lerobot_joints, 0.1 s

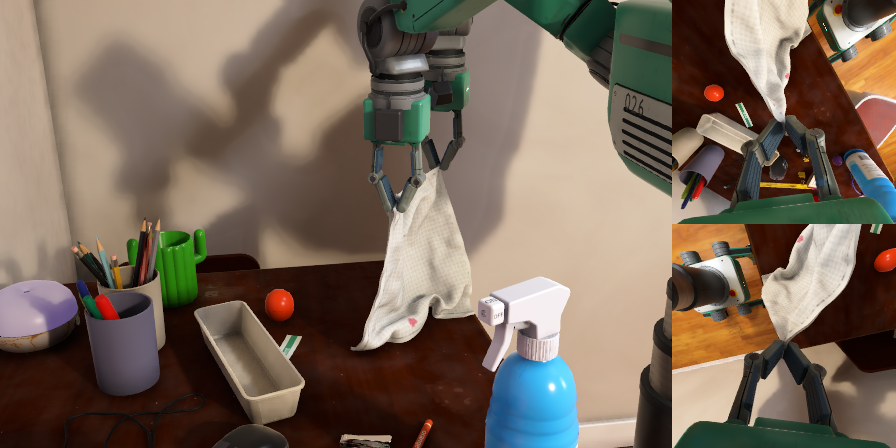R joints 131 31 63 124 -63 -69 15, 368 -144 206, 1 0 -100, 90 -43 1, 2. L joints 131 6 55 95 -47 -63 -48, 462 22 205, 1 -1 -100, -91 41 -1, 4. Torso joints 225. Base. Camera 620 923 515, -8 -93 -35, -99 10 -3
{"right_j1.pos": 131.1, "right_j2.pos": 31.0, "right_j3.pos": 62.8, "right_j4.pos": 124.2, "right_j5.pos": -62.6, "right_j6.pos": -69.0, "right_j7.pos": 15.1, "right_grip.pos": 1, "left_j1.pos": 131.0, "left_j2.pos": 5.8, "left_j3.pos": 55.0, "left_j4.pos": 95.3, "left_j5.pos": -47.3, "left_j6.pos": -63.5, "left_j7.pos": -48.1, "left_grip.pos": 3, "t1.pos": 225.0, "forward.pos": 0.0, "left.pos": 0.0, "turn_left.pos": 0.0}

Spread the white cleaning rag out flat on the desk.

{"right_j1.pos": 133.8, "right_j2.pos": 32.7, "right_j3.pos": 65.6, "right_j4.pos": 124.4, "right_j5.pos": -58.3, "right_j6.pos": -72.6, "right_j7.pos": 12.7, "right_grip.pos": 0, "left_j1.pos": 137.0, "left_j2.pos": 8.7, "left_j3.pos": 55.7, "left_j4.pos": 101.4, "left_j5.pos": -43.7, "left_j6.pos": -64.2, "left_j7.pos": -40.9, "left_grip.pos": 0, "t1.pos": 225.2, "forward.pos": 0.0, "left.pos": 0.0, "turn_left.pos": 0.0}
